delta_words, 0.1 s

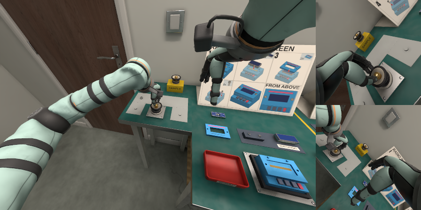R 121 149 223, 0 100 0, 10 0 99, 81, tips 13 -10 103, 18 89 104, 3 89 105. L -19 314 373, 0 100 0, -39 0 -92, 16, tips 13 -25 105, 20 -54 105, 6 -53 106. Camera 390, -2 67 74, 100 3 0

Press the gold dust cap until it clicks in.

R right 0 L left 2 down 3 near 2 close 9t500495499i500504500m500505499
